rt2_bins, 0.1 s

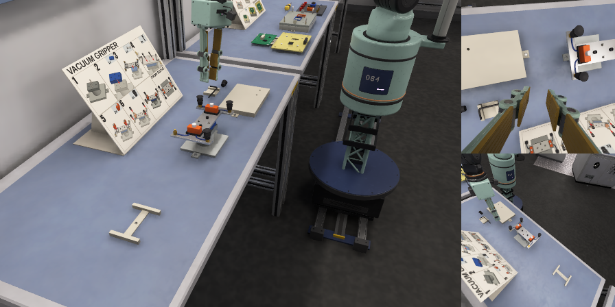R 682 -558 146, 20 0 -98, 94 -29 19, 37. Base. Camera 1777 -49 682, -75 -29 -59, -36 93 0

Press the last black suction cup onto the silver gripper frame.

0 108 126 124 135 121 107 201 128 128 128
